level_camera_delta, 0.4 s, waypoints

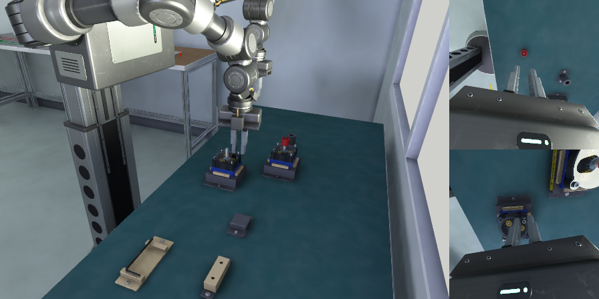R 44 426 808, 0 100 0, 97 0 -24, 15. L 112 368 1141, 0 100 0, 85 0 -53, 20. Base. Camera 515, 0 47 88, 100 -1 0

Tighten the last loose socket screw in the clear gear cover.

R501501500500383500500 L500501500500500500500 B500500500
